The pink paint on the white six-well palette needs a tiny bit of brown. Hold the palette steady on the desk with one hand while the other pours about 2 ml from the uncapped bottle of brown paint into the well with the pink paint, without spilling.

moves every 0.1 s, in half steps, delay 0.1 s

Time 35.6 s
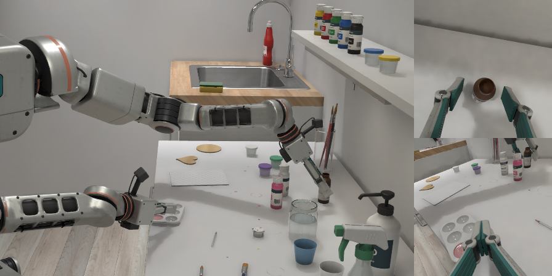C518 R480657590557534575580500439000e373617496 L590658635559581499498500400068e474616667

L500498500
R501498499
R501496499e509498486 L500496500e503512503
Re517496477 L500496500e505520506
Re525494468 Le509526510
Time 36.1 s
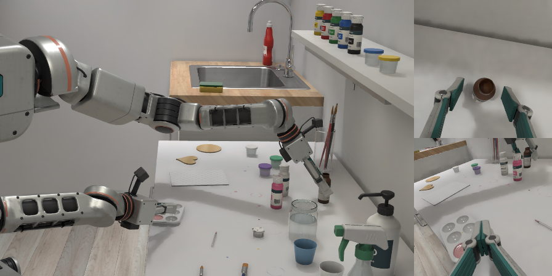C518 R480656590557534575580500439000e374616494 L590657635559581499498500400068e474617667

Re529488464 Le511528512
Re532486464 Le512528513
Re533482465 L500498500e513528512
R500500500e532482469 Le512526511
Re527482476 L501502501e511522509
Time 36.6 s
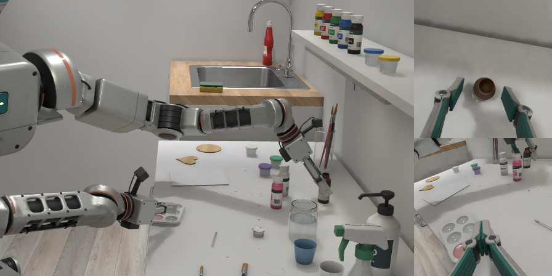C518 R480657589557534575579500439000e381613487 L590657635559581499498500400068e476623670

R499502501e521488484 L500502500e508516506
Re512494492 Le505510503
hold
hold
R499500501
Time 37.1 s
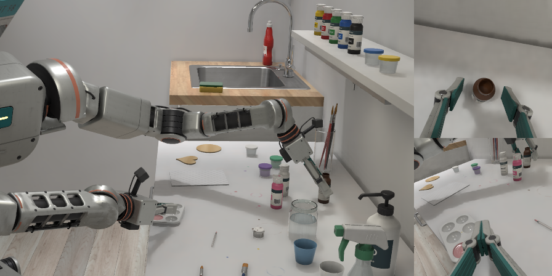C518 R480657589557534575579500439000e383611485 L590657635559581499498500400068e477625671

hold
hold
hold
hold
Re501494501
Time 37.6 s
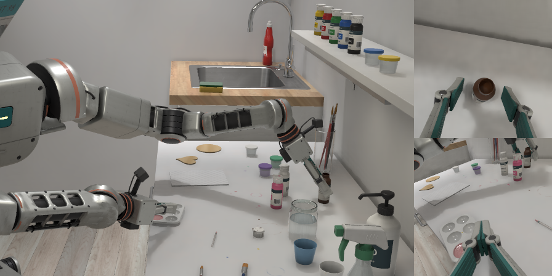C518 R480657589557534575580500439000e383611485 L590657635559581499498500400068e477625671

Re504490502
Re505486503
Re504488502
Re504488502
Re504490502
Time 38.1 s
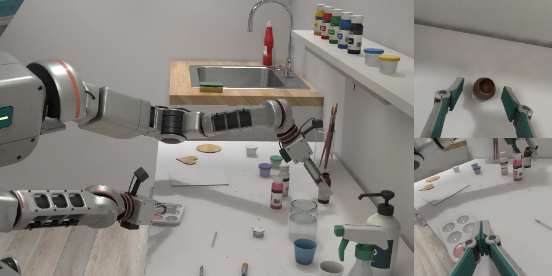C518 R480657589557534575579500439000e384609485 L590658635559581499498500400068e477625671

hold
R495500507501502499500
R486500515504504496500
R477498528506508495500e500500503
R471498536507512493500e501506504
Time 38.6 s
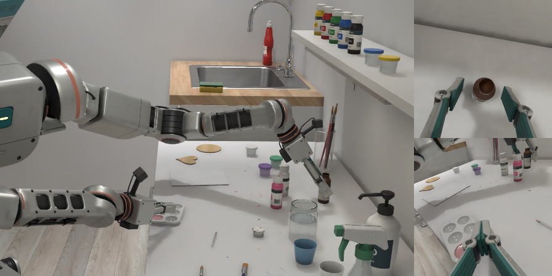C518 R478657591558533574579500438000e384608485 L590658635559581499498500400068e477625671

R467500545509514492500e502514511
R465506555510516491500e504528520
R469506559512516489500e503546527
R474508561512518489500e498566534
R481514554509514492500e495570537
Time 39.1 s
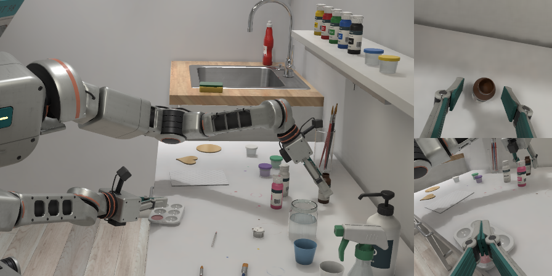C518 R472657601568523570572500430000e385615489 L590658635559581499498500400068e477625671

R490518549e496564538
R498522540e495554534
R501526531e494546529
R502526520e493538522
R501524513
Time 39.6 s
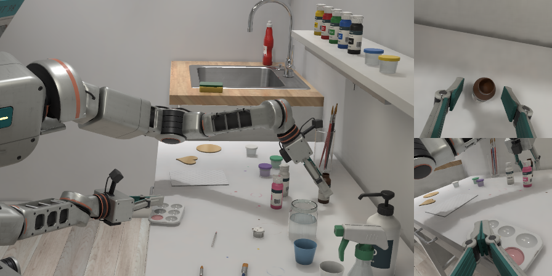C518 R470661610572519567568500427000e384625495 L590658635559581499498500400068e477625671

R501518504
hold
hold
R500502500
hold
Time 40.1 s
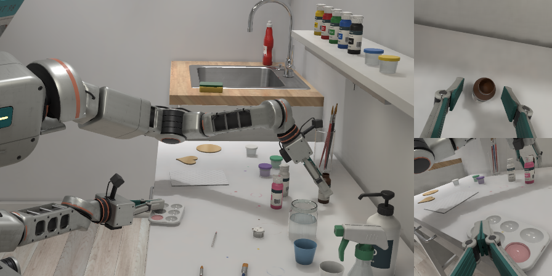C518 R470664612572519567568500427000e383629497 L590658635559581499498500400068e477625671

hold
L500500500500500500460
L500500500500500500460
L500500500500500500460
L500500500500500500460
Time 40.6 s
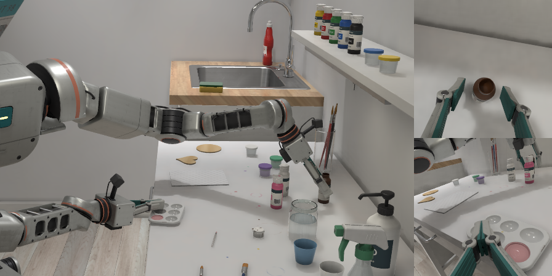C518 R470664612572519567568500427000e383629497 L590658635559581499498500400055e477625671

L500500500500500500468
hold
L501498501
R500502500 L501486501
R500504500 L500472500
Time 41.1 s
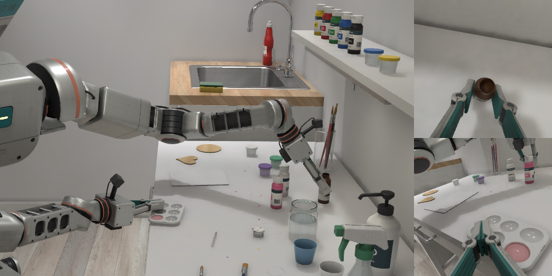C518 R470664612572519567568500427000e383629497 L590658635559581499498500400031e477625671

L500452500
R500506500 L500440500
L500438500
L500446500
L500466500
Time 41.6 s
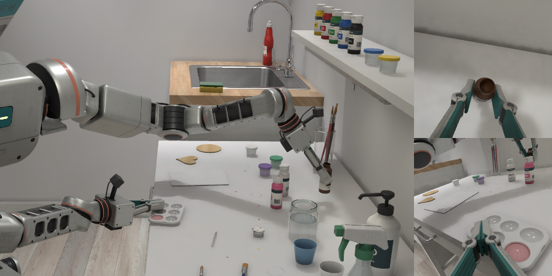C518 R470664612572518567568500427000e382630497 L590647635559581499498500400031e479621670

hold
hold
hold
L500484494493492501500
L498472486484484503500
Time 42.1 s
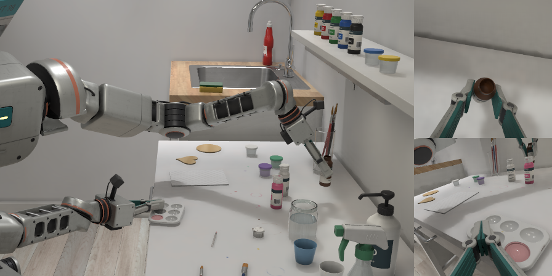C518 R470664612572518567568500427000e382630497 L590644635559581499498500400031e480620670

L492464473477476504500
L484466461471472507500
L476470452470470508500
L469476447468468509500
L462484445468468512500
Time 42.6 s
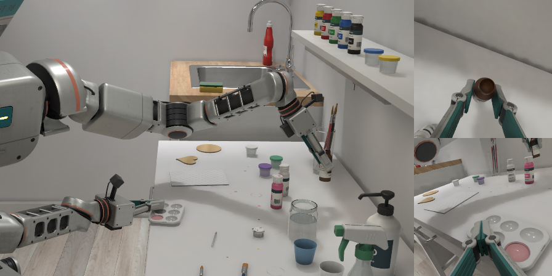C518 R470664612572518567568500427000e382630497 L587637628556582494517482403031e482620665

L457488448468468512500
L449490449467468513500e498512494
L445494450468468515500
L438496451469468516500
L435498453472468517500
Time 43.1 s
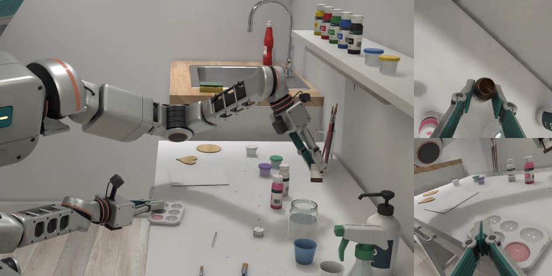C518 R470664612572518567568500427000e382630497 L578635617552585488539464415031e482622664

L426500456472466517500
L423502458473466518500
L417506461476464521500
L414506463479464521500
L410508465480462523500e494480527
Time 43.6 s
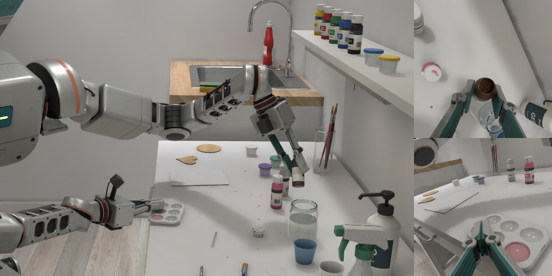C518 R470664612572518567568500427000e382630498 L560635607545588482565454439031e480621670

L407508467483462523500e496476525
L407512470486462523500
L407512473489460523500
L408512477490460525500
L408512480490460525500
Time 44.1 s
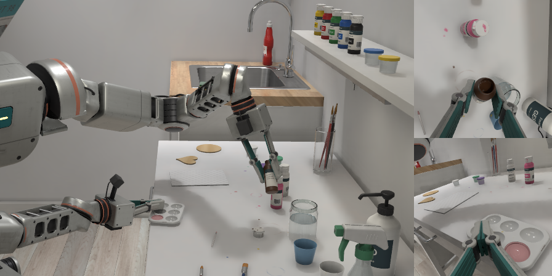C518 R470664612572518567568500427000e383630497 L541636600537592484585460467031e479614675

L409514482488462526500
L410514486488462526500
L413516486488462529500
L416516489488462529500
L418516489488464529500
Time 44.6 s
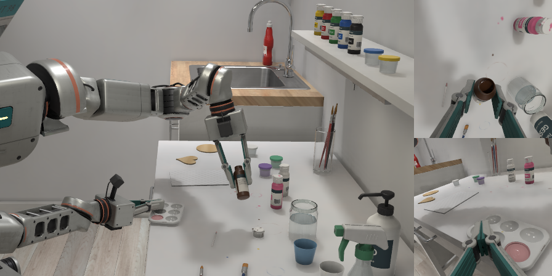C518 R470664612572518567568500427000e383630497 L522639596524596485597475496031e478608679

L420516491485464529500
L423516491484466530500
L427516493484466530500
L430516493484468530500
L432516493482468531500
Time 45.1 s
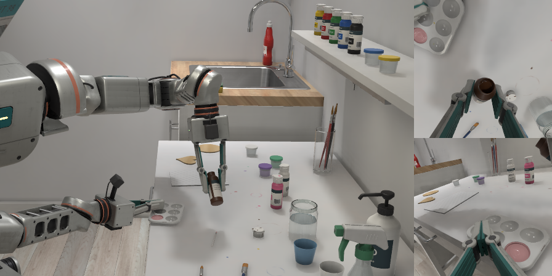C518 R470664612572518567568500427000e383630497 L505643594508597479597497523031e474601686

L434516494482470531500
L437516495481470533500
L439518495481470533500
L442518495481470533500
L445520498481470533500
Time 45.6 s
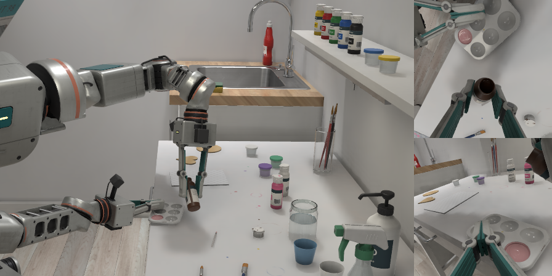C518 R470664612572518567568500427000e383630497 L491647593492594467587523544031e466584694

L446520497481470533500
L448522498481470533500
L451524498482472531500
L456526499484474530500
L462526499487476528500
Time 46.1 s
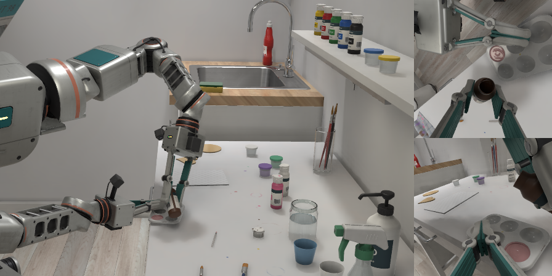C518 R470664612572518567568500427000e383630497 L479651592480585452567548556031e459573699

L470524500489478523500
L476520500490482519500
hold
L493506501498496507500
hold
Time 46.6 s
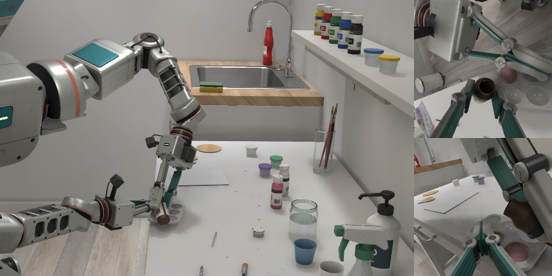C518 R470664612572518567568500427000e383630497 L474656592475578443552561560031e457572700

hold
hold
hold
hold
hold
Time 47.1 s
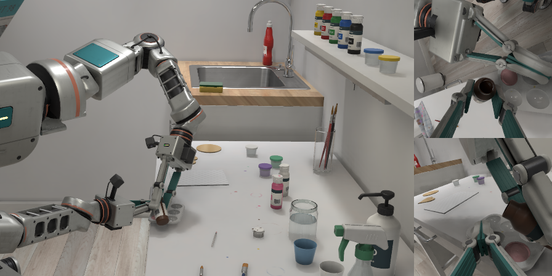C518 R470664612572518567568500427000e383630497 L473656592474578443551561560031e457572700

hold
hold
hold
hold
hold
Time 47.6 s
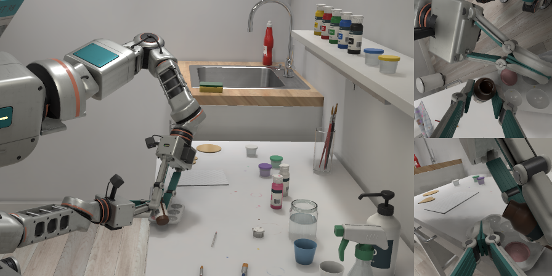C518 R470664612572518567568500427000e383630497 L473656592474578443551561560031e457572700

hold
hold
hold
hold
hold
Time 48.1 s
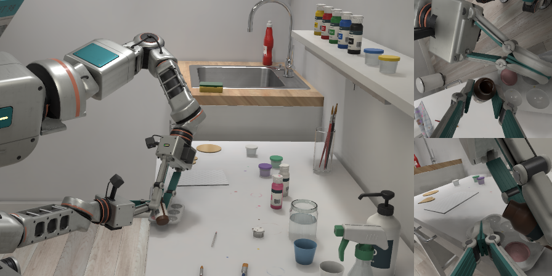C518 R470664612572518567568500427000e383630497 L473656592474578443551561560031e457572700

hold
hold
hold
hold
hold
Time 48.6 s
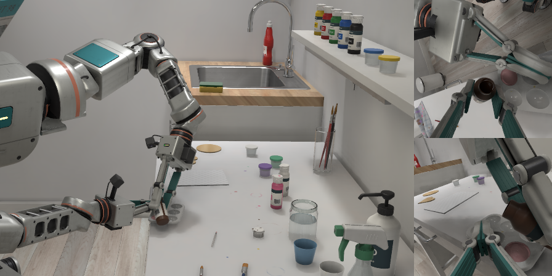C518 R470664612572518567568500427000e383630497 L473656592474578443551561560031e457572700

hold
hold
hold
hold
hold
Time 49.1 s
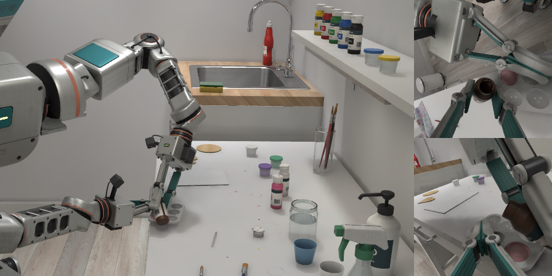C518 R470664612572518567568500427000e383630497 L473656592474578443551561560031e457572700

hold
hold
hold
hold
hold
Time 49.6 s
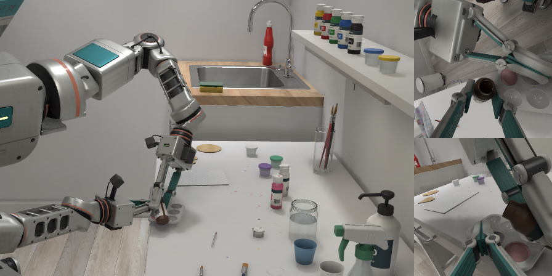C518 R470664612572518567568500427000e383630497 L473656592474578443551561560031e457572700

hold
hold
hold
hold
hold
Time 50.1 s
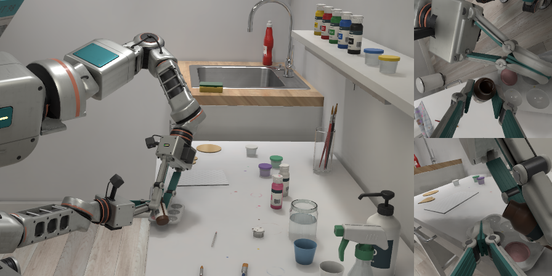C518 R470664612572518567568500427000e383630497 L473656592474578443551561560031e457572700

hold
hold
hold
hold
hold
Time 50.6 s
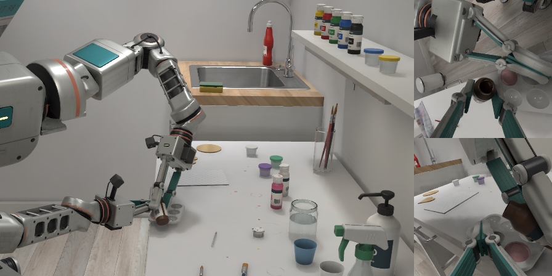C518 R470664612572518567568500427000e383630497 L473656592474578443551561560031e457572700

hold
hold
hold
hold
hold
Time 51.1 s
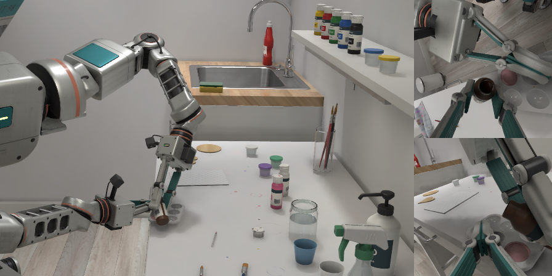C518 R470664612572518567568500427000e383630497 L473656592474578443551561560031e457572700

hold
hold
hold
hold
hold
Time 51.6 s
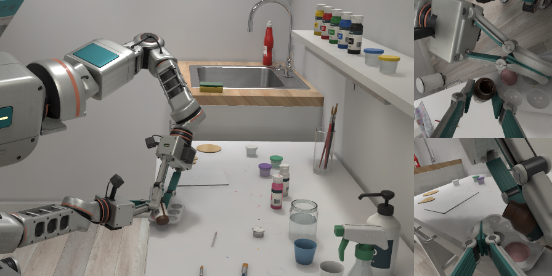C518 R470664612572518567568500427000e383630497 L473656592474578443551561560031e457572700

hold
hold
hold
hold
hold
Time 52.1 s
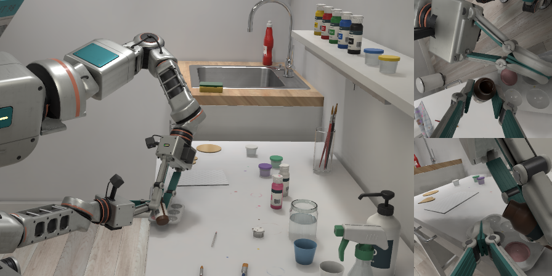C518 R470664612572518567568500427000e383630497 L473656592474578443551561560031e457572700

hold
hold
hold
hold
hold
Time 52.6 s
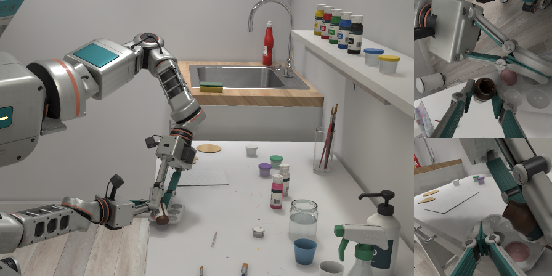C518 R470664612572518567568500427000e383630497 L473656592474578443551561560031e457572700

hold
hold
hold
hold
hold
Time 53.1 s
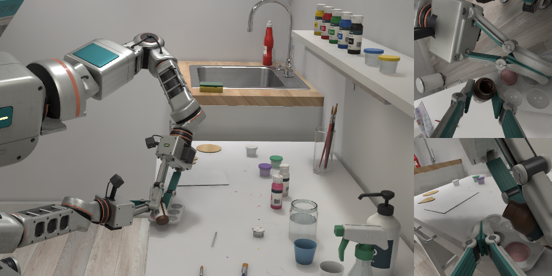C518 R470664612572518567568500427000e383630497 L473656592474578443551561560031e457572700

hold
hold
hold
hold
hold
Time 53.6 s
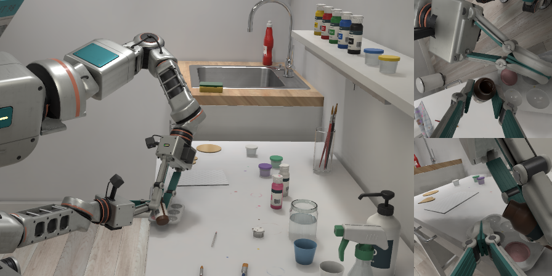C518 R470664612572518567568500427000e383630497 L473656592474578443551561560031e457572700

hold
hold
hold
hold
hold
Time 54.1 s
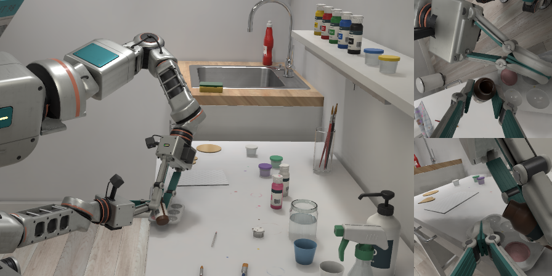C518 R470664612572518567568500427000e383630497 L473656592474578443551561560031e457572700

hold
hold
hold
hold
hold
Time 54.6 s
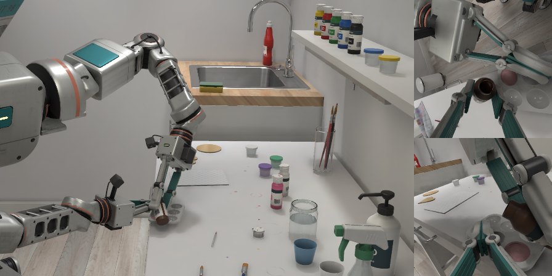C518 R470664612572518567568500427000e383630497 L473656592474578443551561560031e457572700

hold
hold
hold
hold
hold
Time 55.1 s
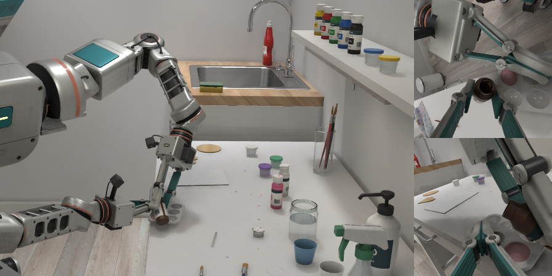C518 R470664612572518567568500427000e383630497 L473656592474578443551561560031e457572700

hold
hold
hold
hold
hold
